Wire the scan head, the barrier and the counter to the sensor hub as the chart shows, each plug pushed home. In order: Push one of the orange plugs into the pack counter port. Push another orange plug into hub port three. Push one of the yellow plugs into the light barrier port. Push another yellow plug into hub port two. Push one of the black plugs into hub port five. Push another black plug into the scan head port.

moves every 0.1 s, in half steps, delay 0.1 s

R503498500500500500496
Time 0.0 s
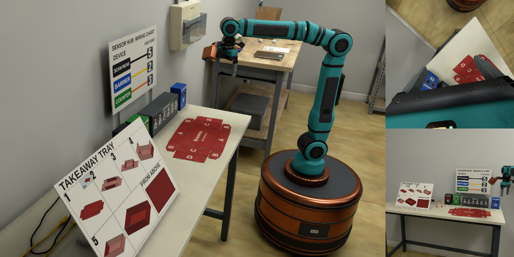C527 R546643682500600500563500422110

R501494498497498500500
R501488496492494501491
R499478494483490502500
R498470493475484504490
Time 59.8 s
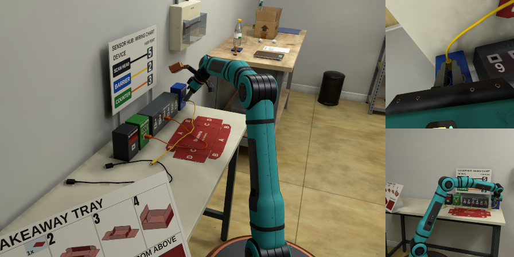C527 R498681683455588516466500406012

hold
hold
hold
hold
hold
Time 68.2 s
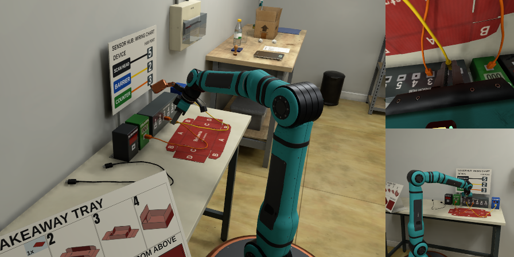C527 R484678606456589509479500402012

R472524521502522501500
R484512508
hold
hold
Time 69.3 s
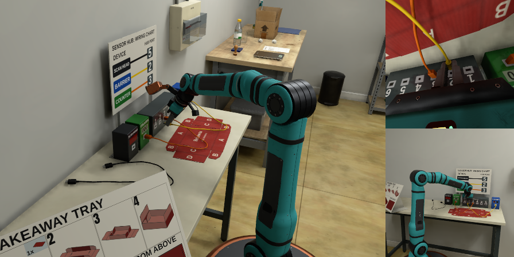C527 R478682611457589515466500406012

R488496509
R487498508
R485498506
R485498506
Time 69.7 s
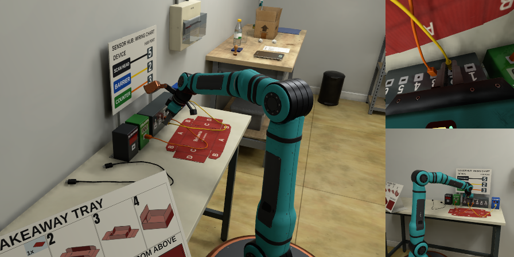C527 R476682612457589515466500406012

R485496506502502501500
R486496505
R482498507
R481498508
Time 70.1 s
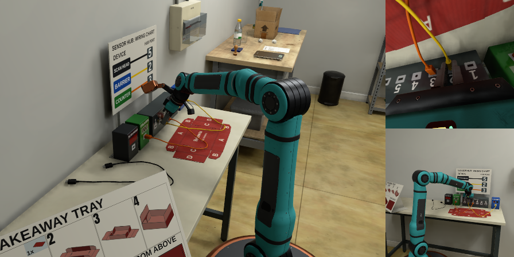C527 R474682613458589516466500406012

R482498507500500503500
R492498504
R499498502
R503498500
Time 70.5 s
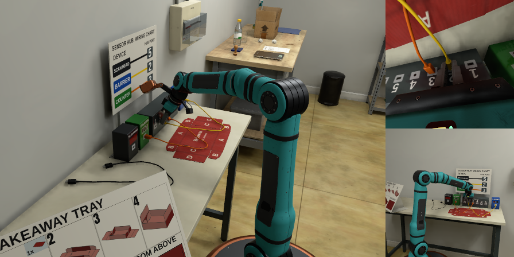C527 R472682614458590515466500406012

R506498499
hold
hold
R503498500500500500523
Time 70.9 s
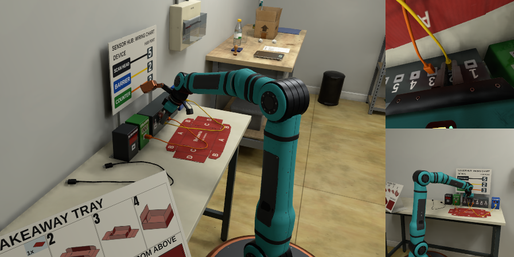C527 R472682614457589516466500406012

hold
R500498500
hold
hold
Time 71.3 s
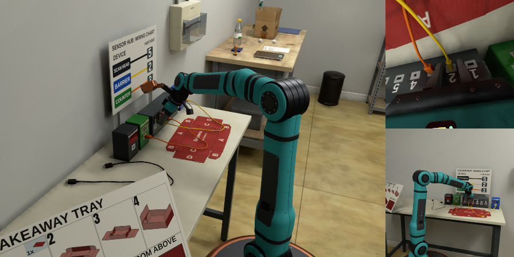C527 R472682614457589516466500406035

hold
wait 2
R507490498500502500500
R512480494500506500500
R523464482500512500500
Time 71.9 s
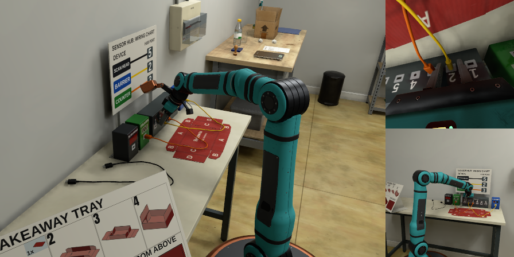C527 R473682614457589516465500406035

R529454464500518497500
R531456436498524496500
R526466409498528496500
R520480390498530496500
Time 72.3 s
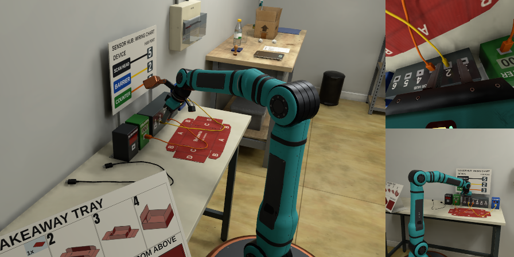C527 R477675606461590520455500411035

R514490381498528496500
R512498377498528496500
R511500376497528498500
R512500374497528498500
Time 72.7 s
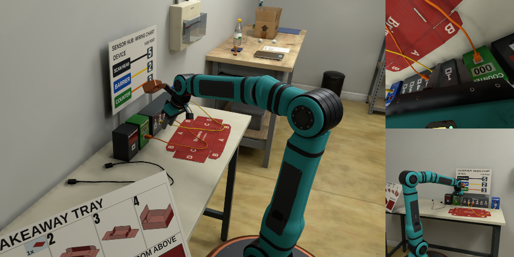C527 R479673585467591526439501420035

R512498377497528498500
R512500377497528498500
R512500377497528498500
R511500376495528496500
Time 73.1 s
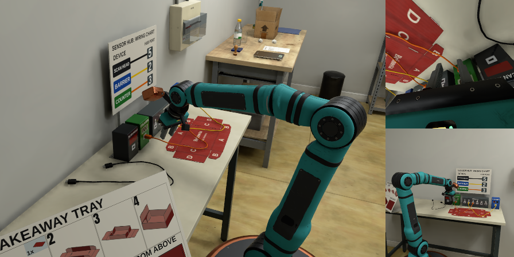C527 R480674563473592530426501432035

R511502376495528496500
R510512383494526498500
R510524390494524498500
R509540412496520499500
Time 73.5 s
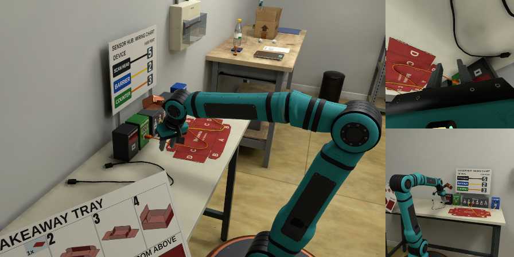C527 R482675541480593532416501446035

R506552435497514498500
R503550462
R503538482
R501520496497502500500
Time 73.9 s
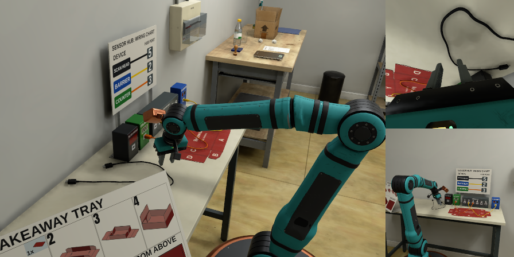C527 R482683530484593533412501453035

hold
hold
R502498501
hold
R502500501500500500495
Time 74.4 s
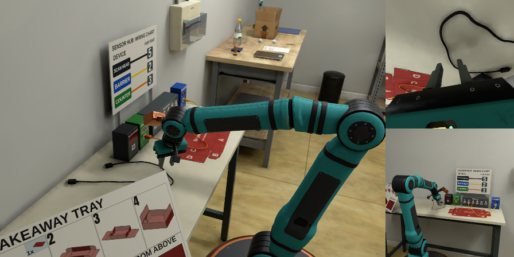C527 R482685530484593532411500454035

R500506503
R499514504500500500497
R498526509
R497534510
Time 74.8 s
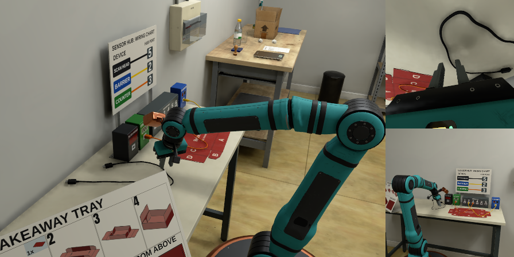C527 R482686530484593532411500454027

R497534510
R498526506
R500514503
hold
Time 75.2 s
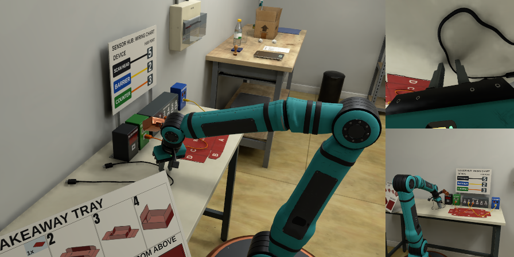C527 R481692532484593532411500454027

hold
R502498501500500500496
hold
R502498501500500500496
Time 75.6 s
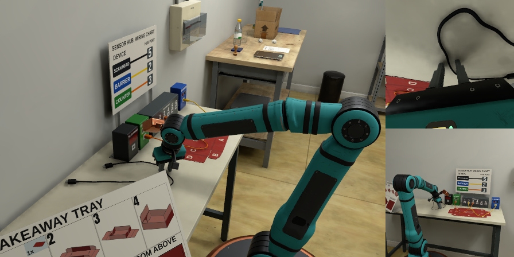C527 R481693532484593532411500454022

hold
R502498501500500500496
hold
R502498501500500500496
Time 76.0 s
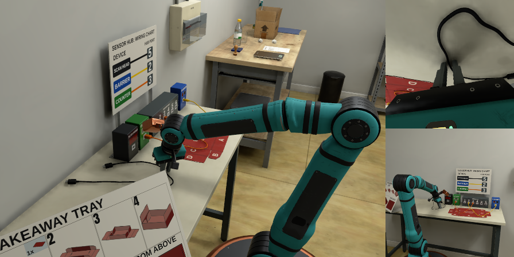C527 R481693532484593532411501454014

hold
R503498500500500500497
hold
R502498501499500502497
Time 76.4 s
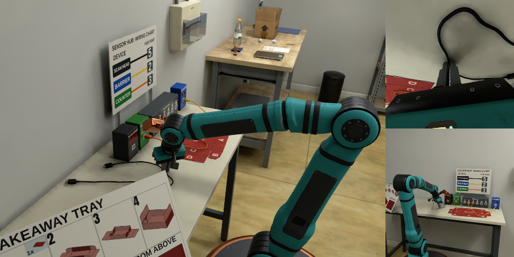C527 R481693532484593532411501454005

R502498501
hold
hold
R510494500
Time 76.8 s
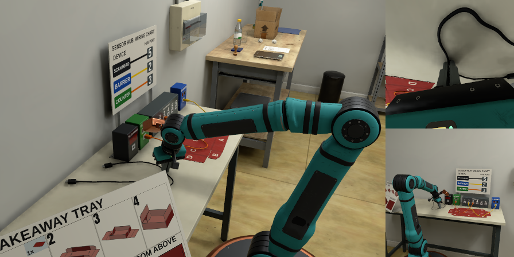C527 R481693532484593532411500454003

R522490501502498501506
R542486501502494501500
R559484502500490500500
R573488502500488500500
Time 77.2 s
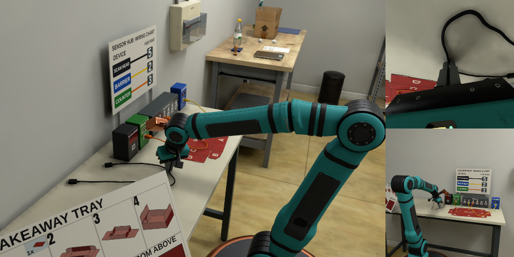C527 R486692532483593532412500452004

R580492503500488500500
R583496502501488498500
R583498502501486498500
R583498502501486498500
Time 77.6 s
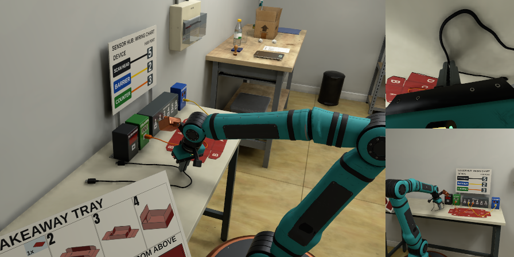C527 R501690532480593530417500444004

R583498502500486500500
R583498502500488500500
R582500504500488500500
R575504504500488500500
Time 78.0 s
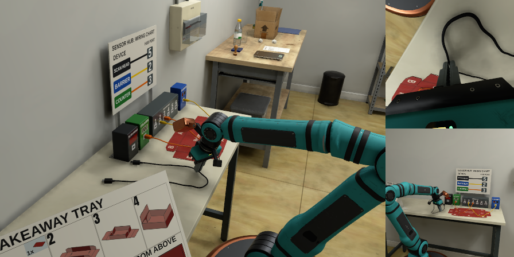C527 R514690532478593528421500438004

R565508504500490500500
R550510503501492498500
R538510503501494498530
R520508503
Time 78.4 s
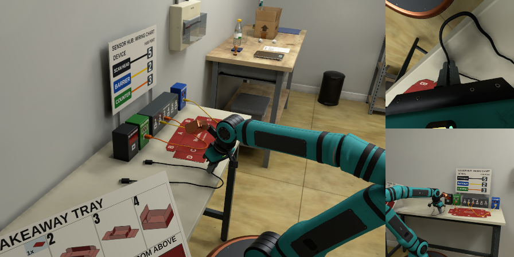C527 R525692532476593527425500433005

hold
hold
R500498503
R498490503
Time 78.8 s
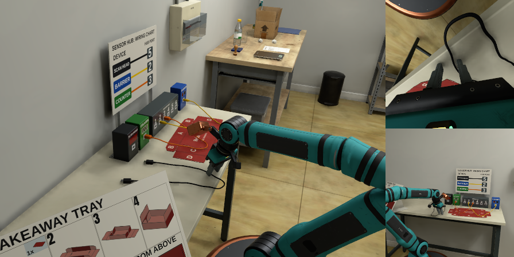C527 R527693532476593527426500433034

R494480505
R487462508
R483452510
R484454508
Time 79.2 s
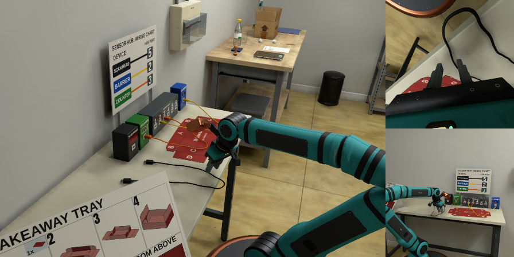C527 R526688533476593527426501433034

R487464508
R492480504
hold
hold
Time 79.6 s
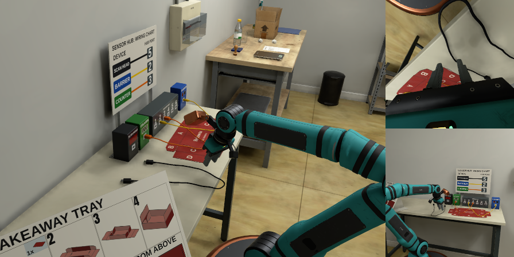C527 R523683534476593527426501433034

hold
hold
hold
R499500504
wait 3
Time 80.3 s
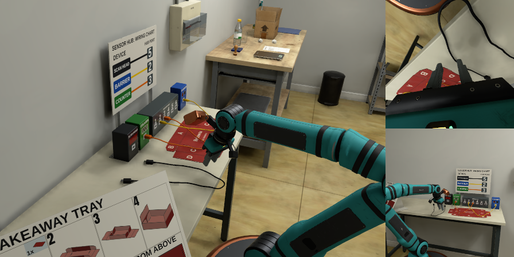C527 R523683534476593527426501433034

R489498504500496500500
R477498508500492500500
R453494512500482503500
R434492515500474503500
R411488518502466504500
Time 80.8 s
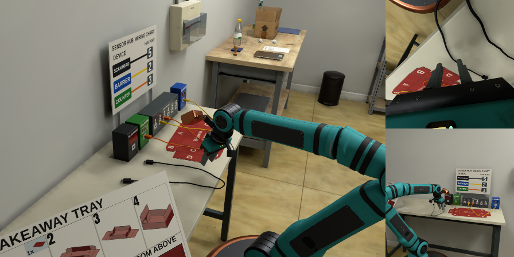C527 R520682535474593526429501429034

R394486521502460504500
R385486524502458507500
R384486525502456507500
R384486525502456507500
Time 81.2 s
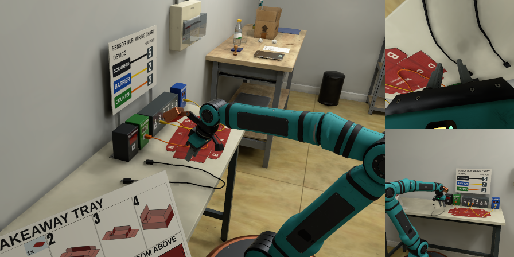C527 R500680539466592520450500413034

R385486524502454507500
R388492523501454508500
R394500521501456508500
R411516518500458507500
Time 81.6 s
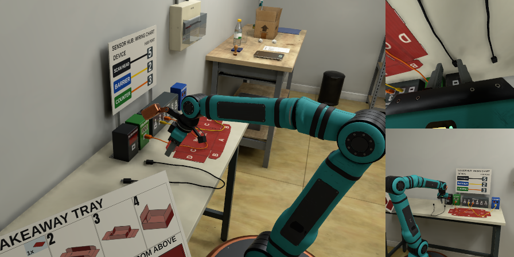C527 R482678542459591512473501404034

R431528516500462507500
R457532510498472506500
R481528506499482504500
R497516500
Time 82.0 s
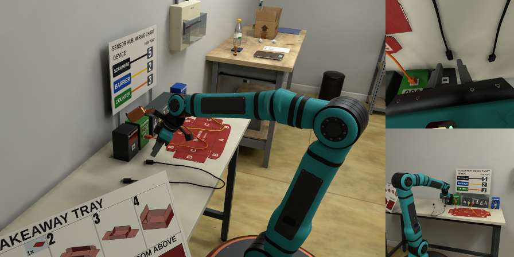C527 R468682545454589502496500400034

hold
R503500500
hold
hold
hold
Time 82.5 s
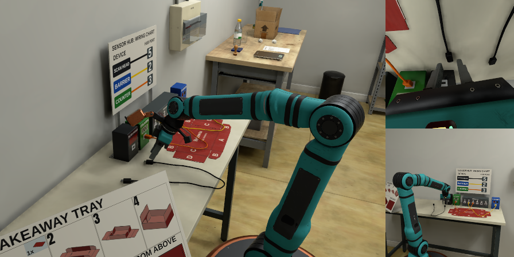C527 R468685545454589501499500400034

hold
R504496498
hold
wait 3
R500502500500500507500
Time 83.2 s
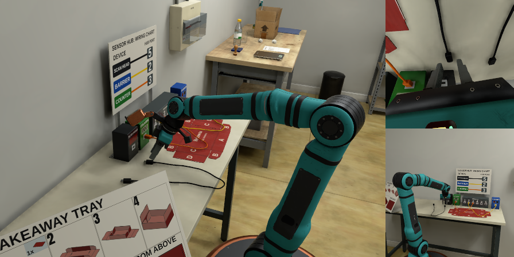C527 R468685545454589501499500400034

R497508500499502514500
R494522501499504522500
R492532501499506524500
R492534501500504520500
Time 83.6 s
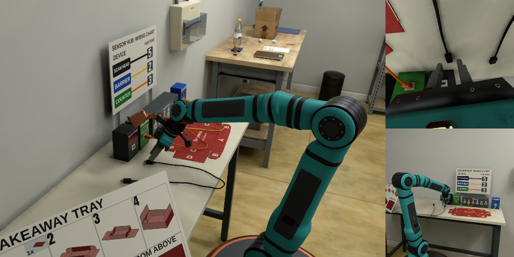C527 R466688545444583501497500400034

R494528501
R497516500
R499506502
hold
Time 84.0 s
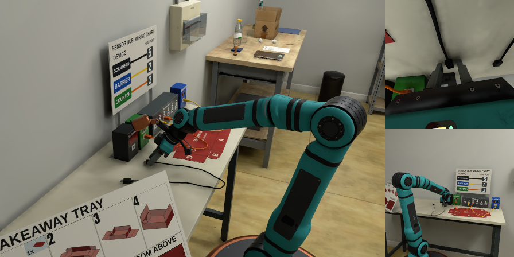C527 R465692545441580502496500400034

R503498500500500500466
hold
hold
hold
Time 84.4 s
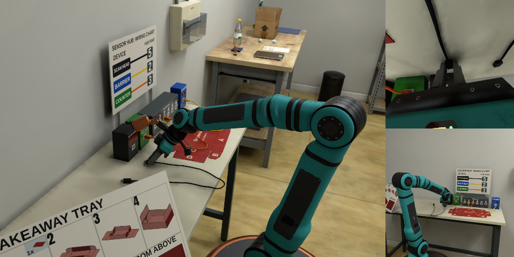C527 R465692545441580502496500400016

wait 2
R502488501
R502474501500502500500
R502448501500504500500
R503424502500504500500
R510408517500506500500
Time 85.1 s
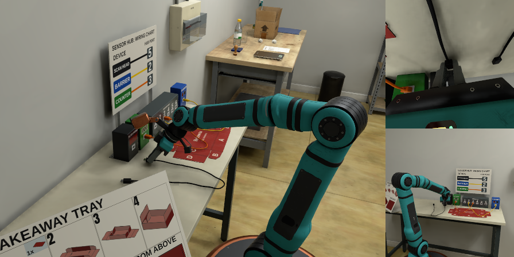C527 R465689545441581502495500400016

R515408536501508498500
R526428569500510497500
R534452598501510496500
R541478618499510494500
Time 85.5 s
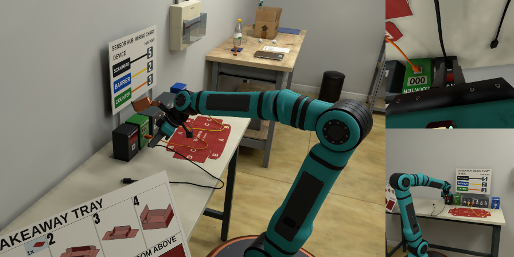C527 R467673551442581505491500400016

R544494625499508494500
R545502626499508494500
R547506628500508493500
R546506629502510494500
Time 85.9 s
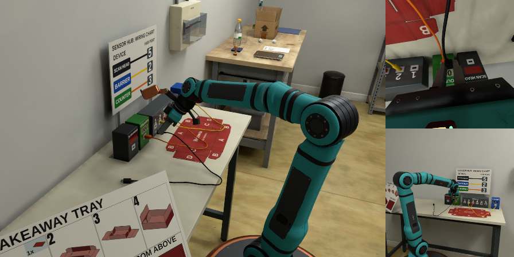C527 R475671572444583507486499401016

R546506629502510494500
R544506628501510496500
R545506626499510494500
R545506626499508494500
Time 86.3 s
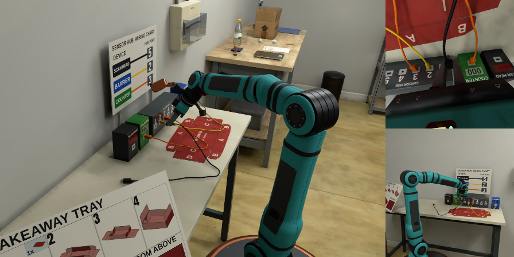C527 R483672594448585510481500402016

R547506628500508493500
R547506628500508493500
R544508625499510494500
R536510622499510494500
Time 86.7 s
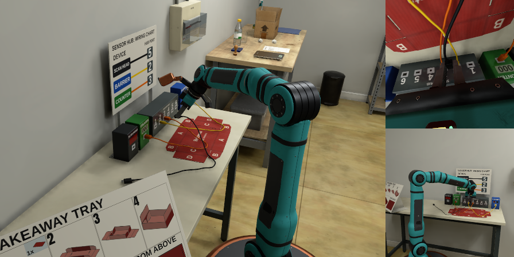C527 R491673617451587512476499403016

R528516616501510496500
R507526600501510496500
R492532581501510496500
R479530552501508498500
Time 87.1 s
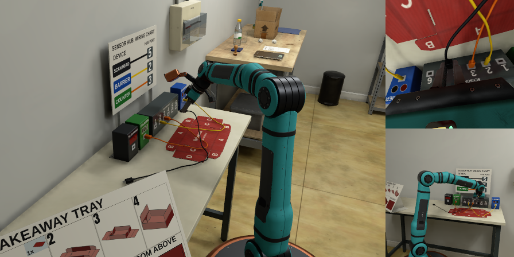C527 R496676638454588514470499405016

R478522526
R487512508502502501500
hold
hold
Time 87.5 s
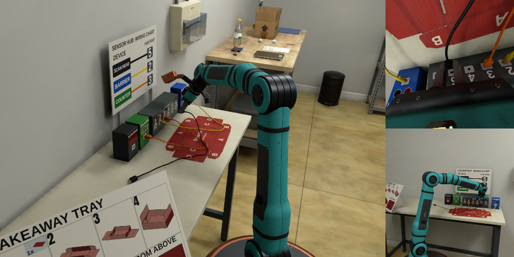C527 R492681645456588516467500406016

hold
hold
hold
R500498497
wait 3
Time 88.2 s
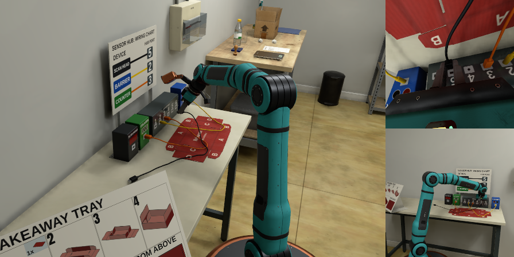C527 R492681644456588516466500406016

R494498501501500506500
R489498504504500511500
R485500506505502516500
R484500508507502518500
R484498508
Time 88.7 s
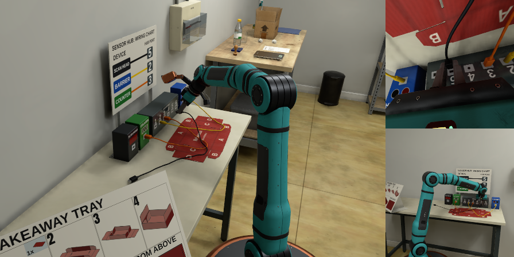C527 R490682645451586517466500406016

R484498505
R485498504
R485498504
R485496504
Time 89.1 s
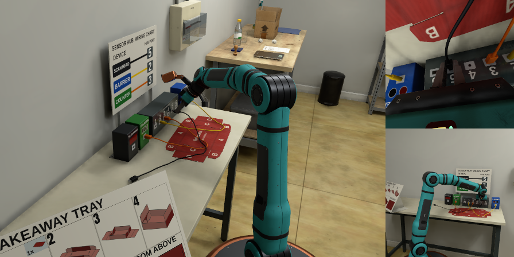C527 R487682646447583519466500406016

R481496506
R477498508
R473500510
R476502509
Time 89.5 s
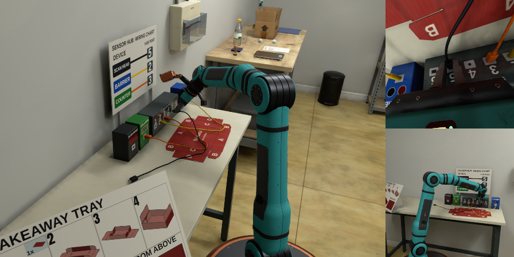C527 R487681647449584519466500406017

R484506505
R494504501
R501504498
R502504497
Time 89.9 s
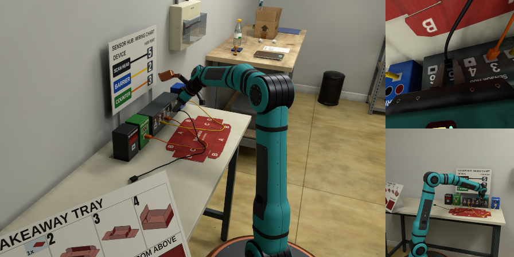C527 R485681647448583519466500406016

R502504497
hold
hold
R494502501
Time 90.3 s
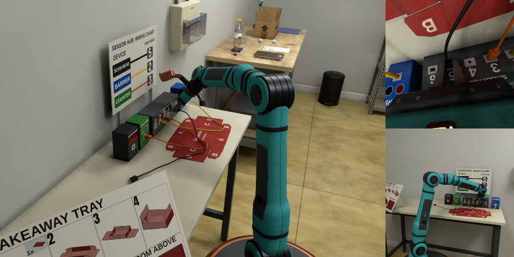C527 R485681647447582520465500406016

R488498503
R484498505
R480498507
hold
